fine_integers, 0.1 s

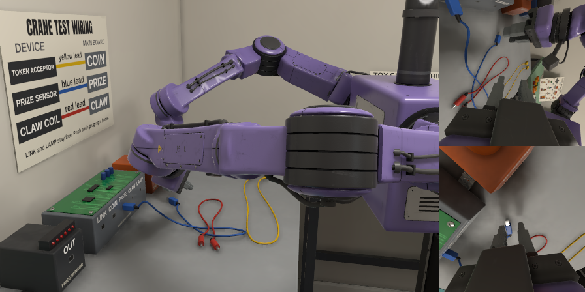R 562 -122 49, -1 0 -100, -68 -74 0, 26. L 496 26 127, -15 -84 -53, -37 -44 82, 32. Base. Camera 378 843 433, 6 -96 -28, -100 -7 0
56152,-12169,4894,-29258,11419,107,2584,49584,2584,12735,20671,-4940,638,3187,0,0,0

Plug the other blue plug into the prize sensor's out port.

56115,-12198,4913,-29254,11420,104,2584,49523,2551,12713,20622,-4973,592,3187,6,-1,-3
